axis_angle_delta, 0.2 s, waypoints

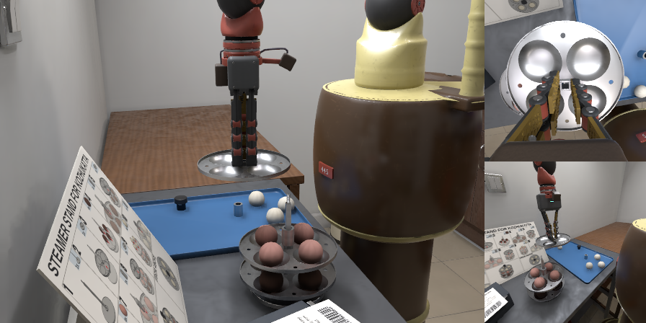R 475 146 233, 0 0 -100, -34 -94 0, 16. Camera 799 912 490, -37 -88 -31, -92 39 -2

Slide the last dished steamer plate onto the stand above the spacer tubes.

position: -1.1 3.3 0.0; rotation: -0.75 -0.41 0.52 0.1; gripper: 0.0
